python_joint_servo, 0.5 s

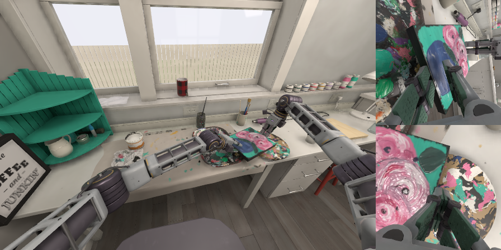R joints 56 59 -39 60 -105 93 -27, 639 -609 95, 13 16 -98, 33 -94 -11, 0. L joints 62 -5 -77 72 -123 37 -90, 564 -367 101, 27 -80 -54, 16 -51 84, 28. Torso joints 255. Camera 114 -20 598, 81 -14 -57, -18 -98 0
right.servo_j([0.973, 1.034, -0.672, 1.040, -1.837, 1.617, -0.476])
right.gripper.move(0.000)
left.servo_j([1.079, -0.092, -1.341, 1.249, -2.140, 0.644, -1.563])
left.gripper.move(0.028)
torso.move(0.255)

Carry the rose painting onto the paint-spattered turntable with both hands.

right.servo_j([1.061, 0.978, -0.705, 0.757, -1.864, 1.606, -0.716])
left.servo_j([1.066, -0.336, -1.375, 0.953, -2.187, 0.523, -1.560])
left.gripper.move(0.025)
